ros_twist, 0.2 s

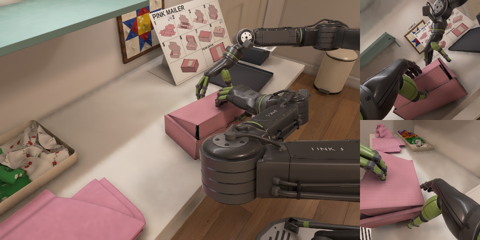R 541 -133 66, -28 38 -88, 81 59 0, 96, tips 15 -12 123, 22 102 125, 4 106 125, -13 107 122, -28 105 102. L 451 -31 111, 45 -18 -87, -81 33 -49, 52, tips 15 -14 125, 21 -81 125, 4 -81 125, -13 -78 122, -27 -76 109. Base. Camera 274 599 596, 38 -67 -64, -87 -50 0

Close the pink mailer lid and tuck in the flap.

right_twist: {linear: {x: 0.014, y: -0.027, z: 0.015}, angular: {x: 0.00, y: 0.00, z: 0.00}}
right_gripper: {position: 0.096}
right_thumb: {thumb_x: 0.000, thumb_y: 0.000, thumb_z: 0.000}
right_index: {index_x: -0.001, index_y: 0.012, index_z: -0.007}
right_middle: {middle_x: 0.000, middle_y: 0.000, middle_z: 0.000}
right_ring: {ring_x: 0.000, ring_y: 0.000, ring_z: 0.000}
right_little: {little_x: 0.000, little_y: 0.000, little_z: 0.000}
left_twist: {linear: {x: -0.022, y: 0.003, z: -0.019}, angular: {x: 0.22, y: 0.48, z: 0.00}}
left_gripper: {position: 0.057}
left_thumb: {thumb_x: -0.001, thumb_y: 0.007, thumb_z: 0.000}
left_index: {index_x: 0.000, index_y: -0.012, index_z: 0.000}
left_middle: {middle_x: 0.000, middle_y: -0.012, middle_z: 0.000}
left_ring: {ring_x: 0.000, ring_y: -0.011, ring_z: 0.000}
left_little: {little_x: 0.000, little_y: -0.007, little_z: 0.000}
cmd_vel: {linear: {x: 0.000, y: 0.000}, angular: {z: 0.00}}
